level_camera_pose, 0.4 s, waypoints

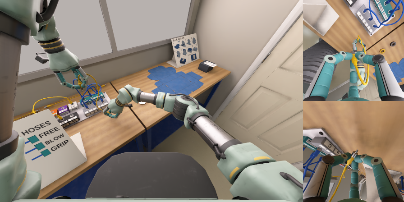R -270 524 391, -64 77 5, -8 0 -100, 7, tips 0 -15 146, 6 8 142, -6 8 142. L -314 274 361, 3 100 3, -40 -1 92, 7, tips 0 12 144, 9 -6 143, -9 -6 143. Base. Head 0 46. Camera 577, 0 72 69, 100 0 0
R433631348436577505492500400007t500500500i500500500m500500500 L421569340503600503460499592007t500500500i500500500m500500500 B500500500 E500500

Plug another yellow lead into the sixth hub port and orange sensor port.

R428638347436577506491500400000t500511494i491492494m510492493 L420563339500600500460500592023t500475483i471518474m529517474
